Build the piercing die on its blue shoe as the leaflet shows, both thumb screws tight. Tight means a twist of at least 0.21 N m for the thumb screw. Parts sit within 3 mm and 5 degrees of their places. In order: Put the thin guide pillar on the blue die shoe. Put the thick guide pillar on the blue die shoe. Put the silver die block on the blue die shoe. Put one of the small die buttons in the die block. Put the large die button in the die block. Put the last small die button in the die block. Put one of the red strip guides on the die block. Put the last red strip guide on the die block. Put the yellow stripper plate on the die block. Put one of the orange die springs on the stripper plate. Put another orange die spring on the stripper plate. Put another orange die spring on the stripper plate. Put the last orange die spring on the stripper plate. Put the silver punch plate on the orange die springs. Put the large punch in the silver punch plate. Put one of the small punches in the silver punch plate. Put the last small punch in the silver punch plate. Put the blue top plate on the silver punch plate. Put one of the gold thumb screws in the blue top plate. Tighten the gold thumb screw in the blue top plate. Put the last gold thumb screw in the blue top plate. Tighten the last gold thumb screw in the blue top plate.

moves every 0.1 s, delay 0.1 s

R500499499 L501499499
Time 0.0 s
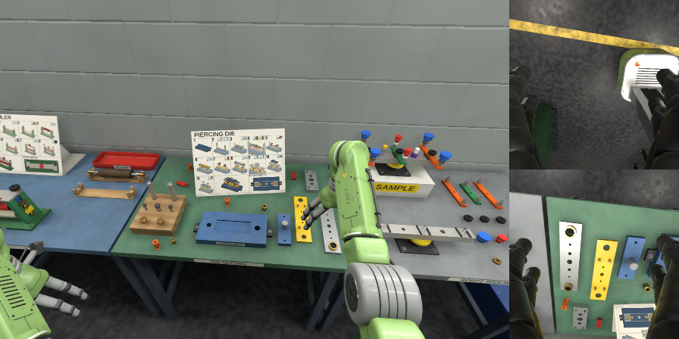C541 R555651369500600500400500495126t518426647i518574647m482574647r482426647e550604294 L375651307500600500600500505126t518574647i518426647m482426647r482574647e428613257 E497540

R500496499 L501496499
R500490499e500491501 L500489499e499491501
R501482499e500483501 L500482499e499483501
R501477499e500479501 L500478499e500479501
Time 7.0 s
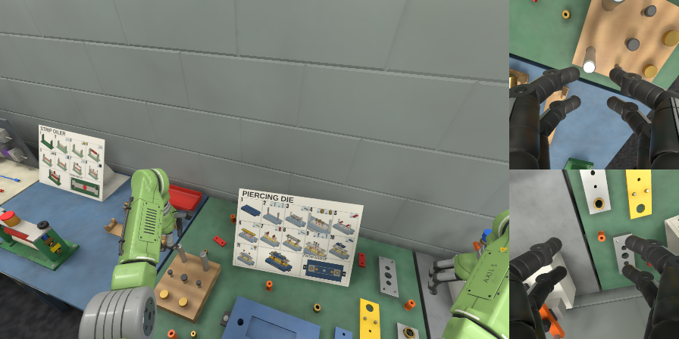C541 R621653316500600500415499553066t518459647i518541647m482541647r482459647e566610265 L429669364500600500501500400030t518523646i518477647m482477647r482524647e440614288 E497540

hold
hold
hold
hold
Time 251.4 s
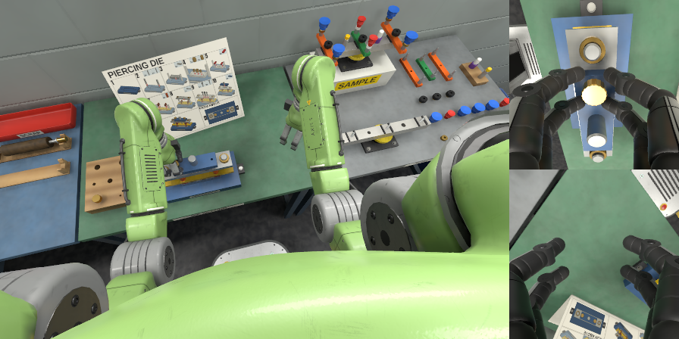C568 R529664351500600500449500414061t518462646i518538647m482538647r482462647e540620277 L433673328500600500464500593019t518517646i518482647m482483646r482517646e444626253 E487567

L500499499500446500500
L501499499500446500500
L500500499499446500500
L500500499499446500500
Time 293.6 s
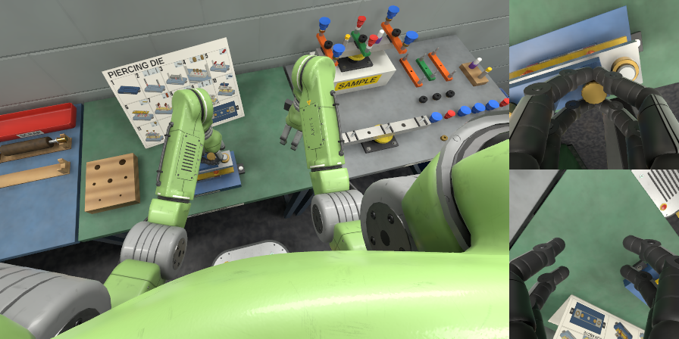C568 R529664351500600500449500414061t518462646i518538647m482538647r482462647e540620276 L462673335500600500596500472000t519505646i518493646m482495646r482506646e450619259 E487567

L500499499500522500500t499512501i500490501m500489501r500510501
Lt499512501i500489501m500488501r500511501
L500499499t500507501r500509501
Lt500501500i500498500m500497500r500503500
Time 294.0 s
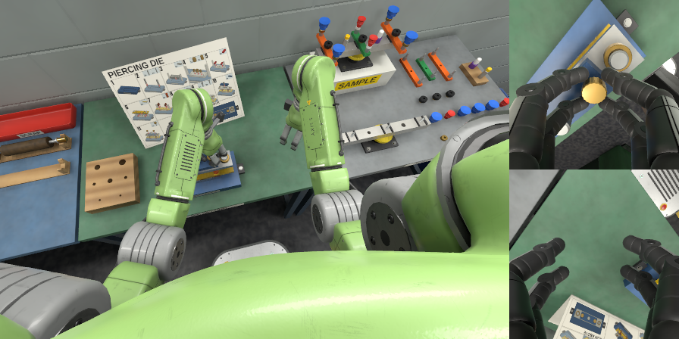C568 R529664351500600500449500414061t518462646i518538647m482538647r482462647e539620277 L461672335500600500584500445018t518517646i518483646m482484646r482516647e450618259 E487567

L499499499500487500500
L499499499500465500500i500501500m500501500r500499500
L500500499500450500500
L500501497500445500500r500499500
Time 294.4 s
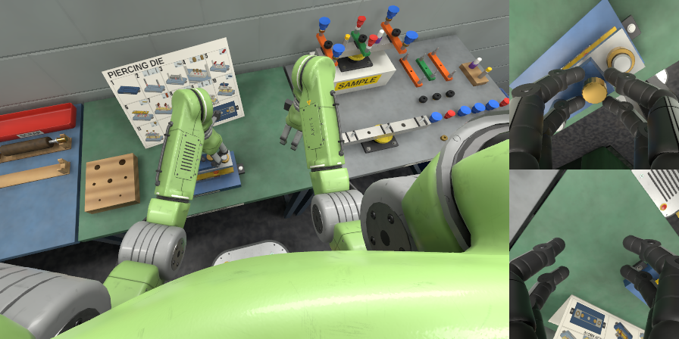C568 R529664351500600500449500414061t518462646i518538647m482538647r482462647e539620276 L461672335500600500597500475019t518517646i518483646m482484646r482518647e450620260 E487567

L499500498500444500500m500499501
L499499499500444500500
L500500499500444500500
L500499499501444500500
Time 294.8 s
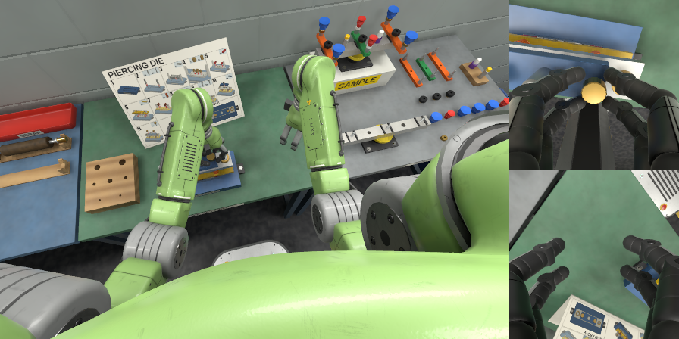C568 R529664351500600500449500414061t518462646i518538647m482538647r482462647e540620277 L461672335500600500584500555018t518517646i518484646m482483647r482517647e450623260 E487567

L500500498500444500500
L499500499500444500500
L499500499500444500500
L500499499500444500500
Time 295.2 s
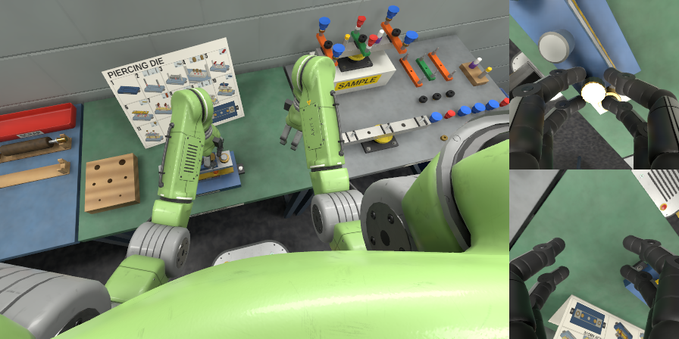C568 R529664351500600500449500414061t518462646i518538647m482538647r482462647e539620276 L461673335500600500516500599018t518517646i518483646m482483647r482517647e450627261 E487567

L500499499500444500500
L500499499500444500500
L500500499500444500500
L500499499500445500500
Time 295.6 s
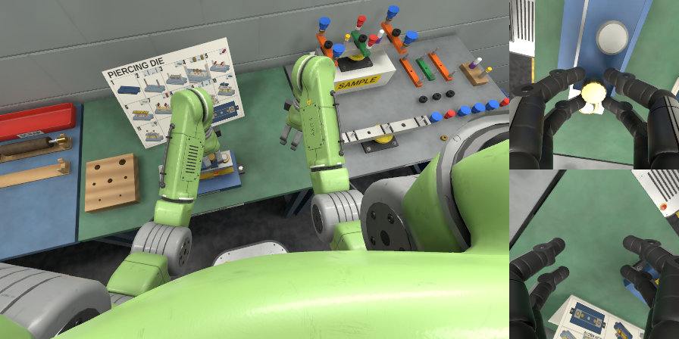C568 R529664351500600500449500414061t518462646i518538647m482538647r482462647e540620276 L461672335500600500438500578018t518517646i518483646m482483647r482517647e450630261 E487567

L500500499500445500500
L500500499500445500500
L500499499500444500500
L500499499500444500500
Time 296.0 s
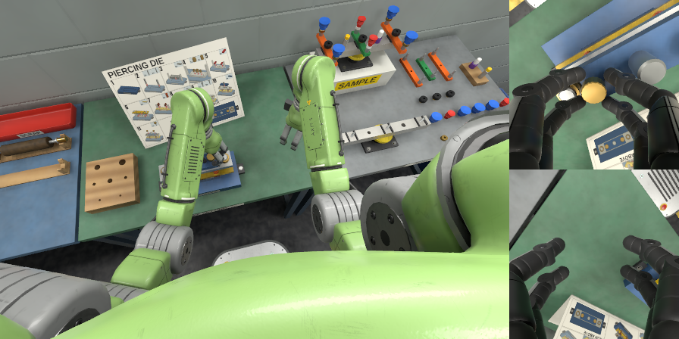C568 R529664351500600500449500414061t518462646i518538647m482538647r482462647e540620276 L461672335500600500400500507018t518517646i518483646m482483647r482517647e450632262 E487567

L500499499500444500500
L500500499500444500500
L500500499500445500500
L499500498500445499500
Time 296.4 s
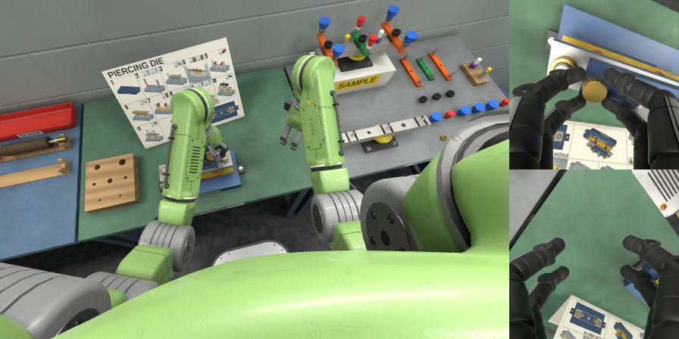C568 R529664351500600500449500414061t518462646i518538647m482538647r482462647e539620276 L462672335500600500427500431018t518517646i518483646m482483647r482515646e450635263 E487567

L499499498500444499500
L499499499500444500500
L500499499500444500500
L500500499500444500500
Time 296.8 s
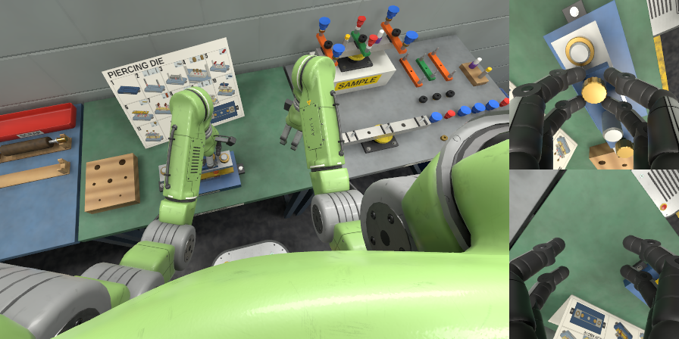C568 R529664351500600500449500414061t518462646i518538647m482538647r482462647e540620276 L461672335500600500502500400018t518517646i518483646m482483647r482517647e450637264 E487567

L500499499500445500500t500495500i500504500m500506500r500495500
L500499499500445500500
L500499499500456500500t500495500i500505500m500506500r500495500
L499499499500479501500t500495500i500505500m500506500r500494500
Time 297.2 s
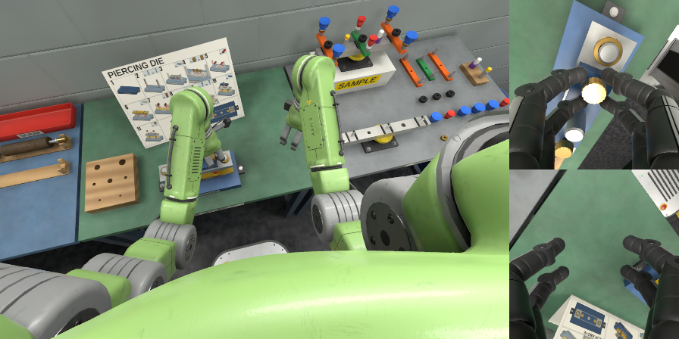C568 R529664351500600500449500414061t518462646i518538647m482538647r482462647e539620276 L461672335500600500573500432011t518513646i518486646m482488647r482513647e450638264 E487567

L500499499500495500500t500495500i500505500m500506500r500495500
Lt500495500i500505500m500506499r500499499e499497498
Lt500501500i500505500m500501499
Lt500499500i500501500m500504499r500498499
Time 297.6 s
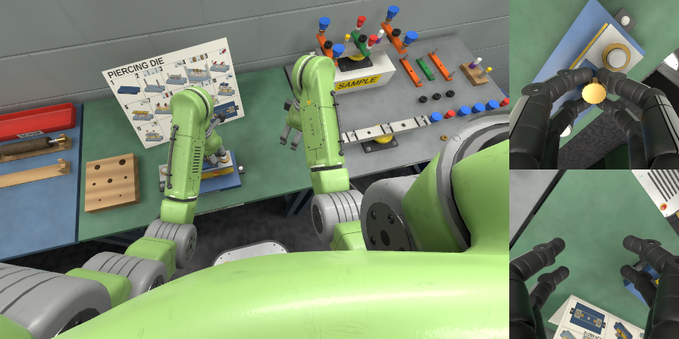C568 R529664351500600500449500414061t518462646i518538647m482538647r482462647e540620276 L461672335500600500580500440002t518508647i518491647m482491648r482511647e450637264 E487567

L500500499t500495498i500506497m500510496r500491497
L500500499500512500500t500490496i500512494m500516493r500485494
L500499498500534500500t500488494i500516492m500519490r500481492
L500499499501550500500m500518491
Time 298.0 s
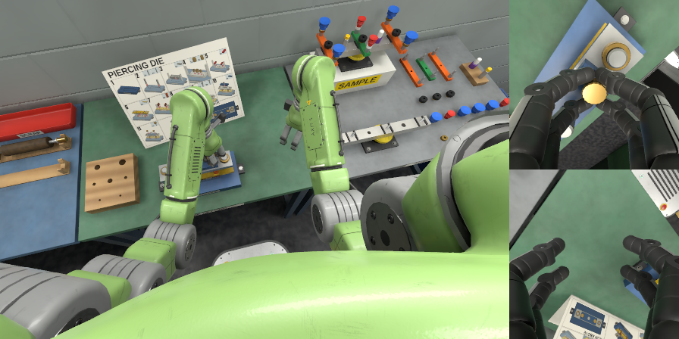C568 R529664351500600500449500414061t518462646i518538647m482538647r482462647e540620276 L461673335500600499571500430000t519506646i518494646m482494647r482507646e450637264 E487567

L500499499501556500500
L500499499500556500500
L500499499500556500500
L500499499500556500500
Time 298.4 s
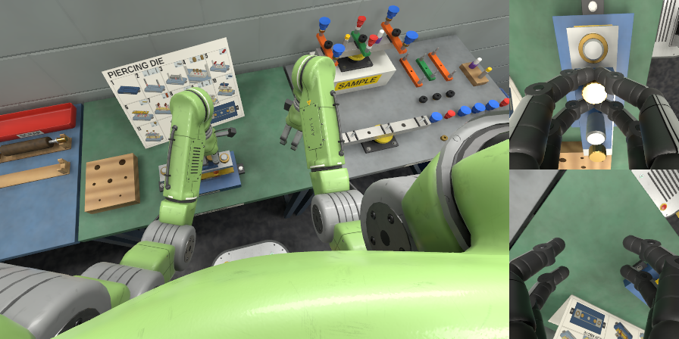C568 R529664351500600500449500414061t518462646i518538647m482538647r482462647e540620276 L461673335500600500498500400000t519506646i518494646m482495646r482507646e450635263 E487567

L500499499500557500500
L500499498500556500500
L500499499500556500500
L500499499500556500500
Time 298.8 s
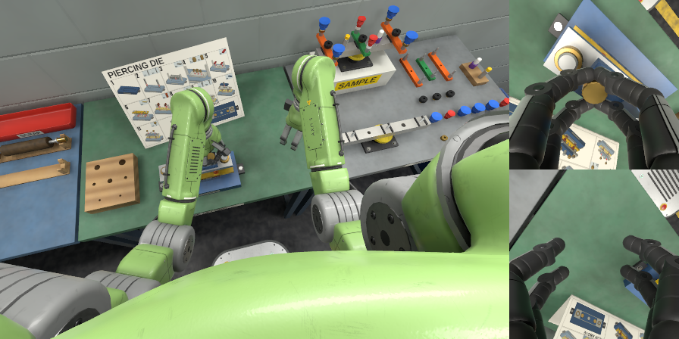C568 R529664351500600500449500414061t518462646i518538647m482538647r482462647e539620276 L461673335500600500425500434000t519506646i518494646m482495646r482507646e450633262 E487567

L499499499500556500500
L499499499500556500500
L499499499500556500500
L499499499500556500500
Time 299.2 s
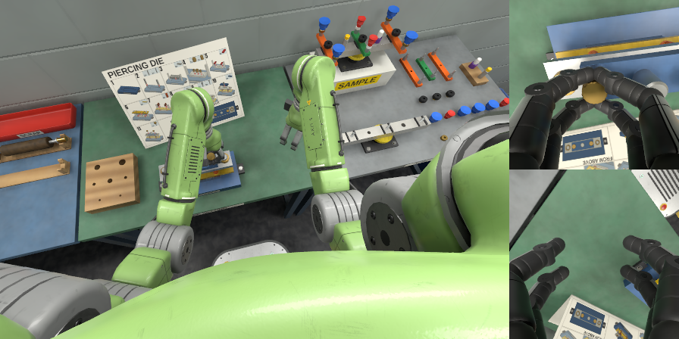C568 R529664351500600500449500414061t518462646i518538647m482538647r482462647e539620276 L461673335500600499401500512000t519505645i518494646m482495646r482506646e450631262 E487567

L499499499500556500500
L499499499500556500500
L499499499500556500500
L499499499500556500500
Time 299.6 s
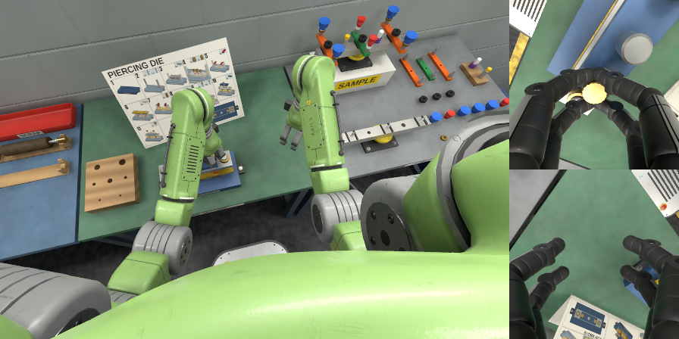C568 R529664351500600500449500414061t518462646i518538647m482538647r482462647e539620277 L461673335500600499442500581000t519505645i518494646m482495646r482506646e450628261 E487567

L500499499500556500500
L500499500501557500500
L500499500500556499500
L500498499500556500500
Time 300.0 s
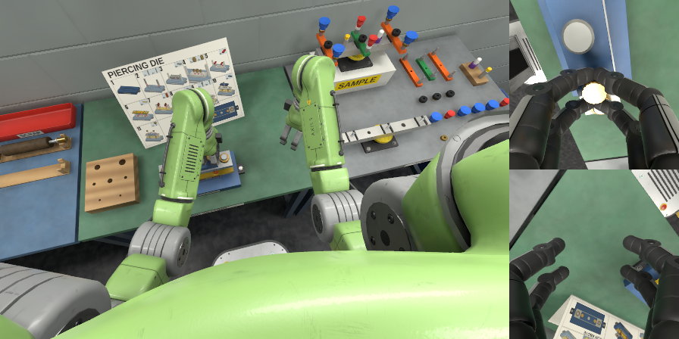C568 R529664351500600500449500414061t518462646i518538647m482538647r482462647e540620277 L461673335500600500522500598000t519505645i518494646m482495646r482506646e450625261 E487567

L500499500500556500500
L500499500500556500500
L500498499501556499500
L500499499501556499500
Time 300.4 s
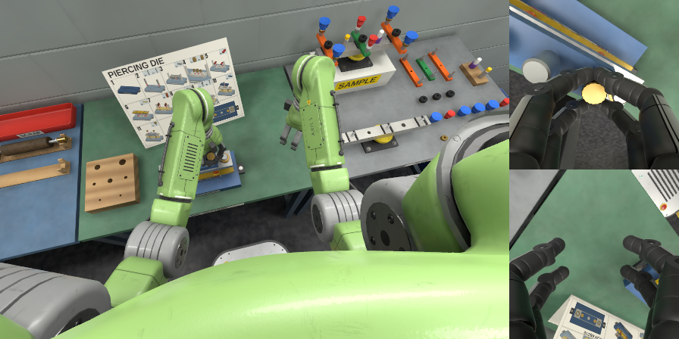C568 R529664351500600500449500414061t518462646i518538647m482538647r482462647e540620277 L461673335500600499587501550000t519505645i518494646m482495646r482506646e450622260 E487567

L500499499500556500500
L500498499500556500500t499493497i500512494m500514493r500487494
L500499499500556500500t499500499i500503497m500504497r500496497
L500499499500544500500t499508501i500493500m500492500r500507500
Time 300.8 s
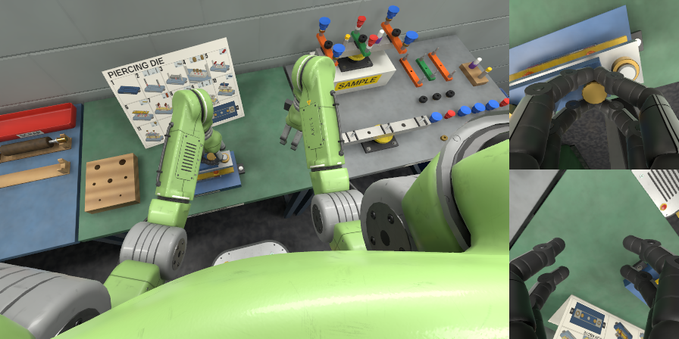C568 R529664351500600500449500414061t518462646i518538647m482538647r482462647e540620276 L461673335500600500595500470000t519506646i518494646m482495646r482507646e450619259 E487567

L500499499500522500500t499511501i500490501m500489500r500510501
Lt499511501i500489502m500488501r500511501
L500499499m500490501
Lt500502500i500498500m500497500r500502500
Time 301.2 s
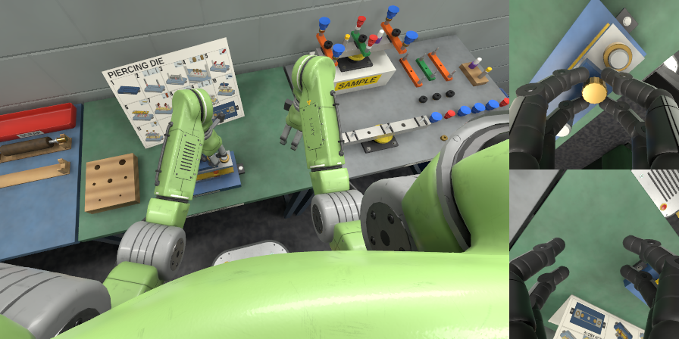C568 R529664351500600500449500414061t518462646i518538647m482538647r482462647e539620277 L461673335500600500582500443017t518517646i518484647m482484646r482517646e450618259 E487567

L500499499500488500500t500499500
L500500499500467500500i500501500
L500500499500453500500m500501500
L499500498500448500500
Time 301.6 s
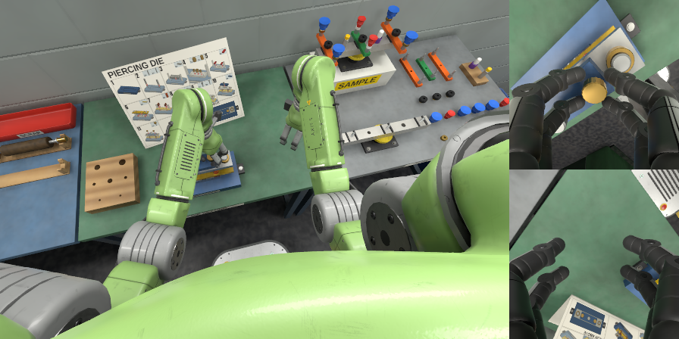C568 R529664351500600500449500414061t518462646i518538647m482538647r482462647e539620276 L462672335500600500596500471018t518517646i518483647m482484646r482517646e450619260 E487567

L499500497500447500500
L499499498501447500500
L499500499500447500500
L500500499500447500500
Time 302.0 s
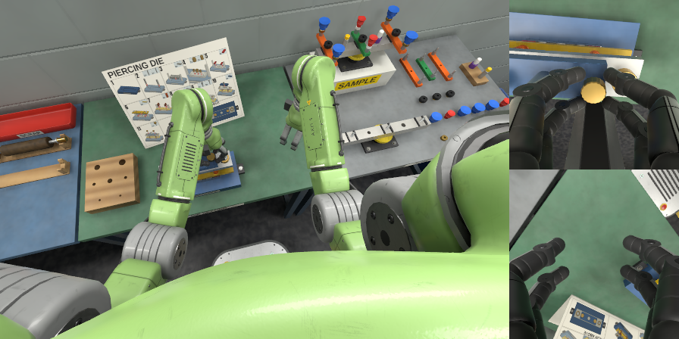C568 R529664351500600500449500414061t518462646i518538647m482538647r482462647e540620277 L461673335500600500588500547018t518517646i518483647m482483646r482517646e450623260 E487567

L500500499500447500500
L500500498500447500500
L500499499500447500500
L499500499500448500500
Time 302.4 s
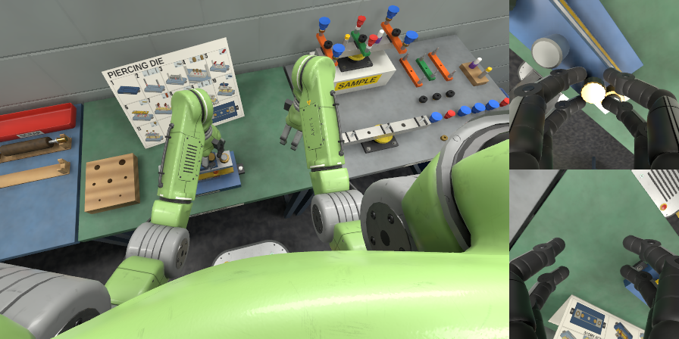C568 R529664351500600500449500414061t518462646i518538647m482538647r482462647e539620276 L461673335500600500529500596017t518517646i518484647m482483646r482517646e450626260 E487567

L500500499500448500500
L500499499500447500500
L500499499500447500500
L500500499500447500500
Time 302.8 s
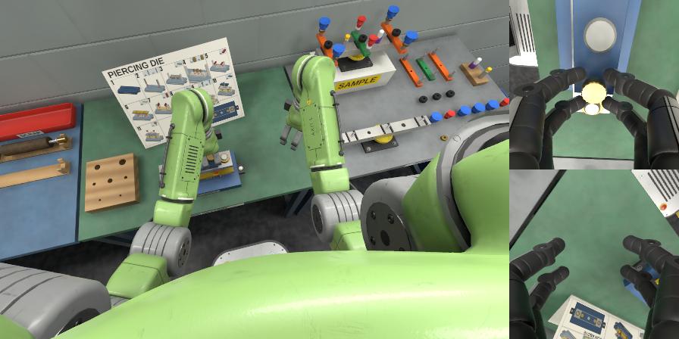C568 R529664351500600500449500414061t518462646i518538647m482538647r482462647e540620276 L461672335500600500453500588017t518517646i518483647m482483646r482517646e450629261 E487567

L500500499500447500500
L500499499499448500500
L500499499500448500500
L499500499500448500500
